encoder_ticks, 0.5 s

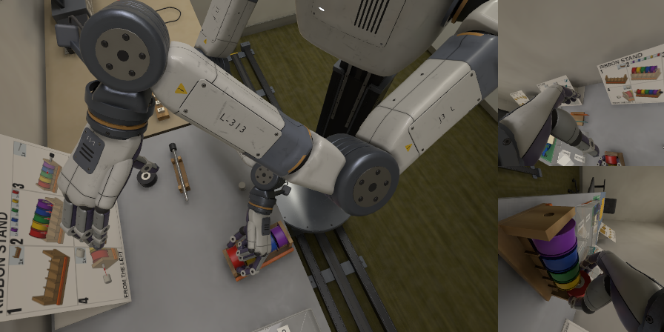R joints 34 13 -81 85 -23 -51 14, 540 50 70, 72 -30 -62, 39 92 0, 50, tips 15 13 124, 24 78 125, 6 78 125, -10 42 56, -22 42 51. L joints 67 -8 -42 80 15 -108 45, 621 -65 438, 0 0 -100, -100 0 0, 96, tips 15 12 123, 21 -106 124, 4 -106 125, -13 -107 122, -28 -104 102. Torso joints 801. Base. Camera 615 187 814, -34 -33 -88, -65 76 -4
2438,2200,1121,3014,1784,1464,2209,50,15,13,124,24,78,125,6,78,125,-10,42,56,-22,42,51,2814,1958,1574,2959,2218,824,2558,96,15,12,123,21,-106,124,4,-106,125,-13,-107,122,-28,-104,102,801,0,0,2048

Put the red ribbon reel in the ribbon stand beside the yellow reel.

2422,2186,1122,2966,1750,1494,2235,35,15,28,122,24,70,124,6,70,123,-10,42,56,-21,42,51,2814,1958,1574,2958,2218,825,2558,96,15,12,123,21,-106,124,4,-106,125,-13,-107,122,-28,-104,102,801,0,0,2048
